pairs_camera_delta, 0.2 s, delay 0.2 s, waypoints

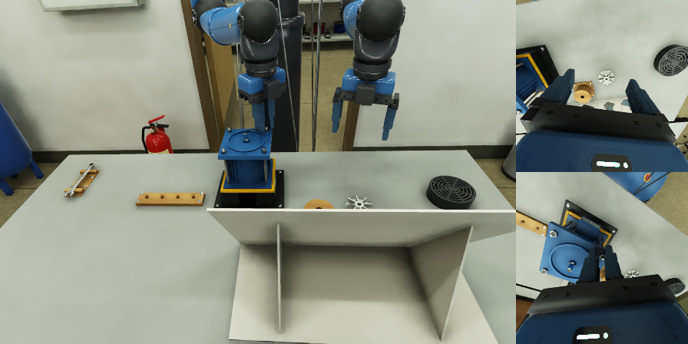R 15 -114 711, 6 78 63, 82 -40 42, 15. L 223 -94 662, 6 78 63, 92 20 -33, 94. Camera 525, -6 -78 -63

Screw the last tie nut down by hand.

R: position x=+0 y=+2 z=+1 rotation rx=+0.3 ry=+0.1 rz=+0.0 grip=-6 | L: position x=+0 y=+0 z=+0 rotation rx=-0.1 ry=-0.2 rz=-0.1
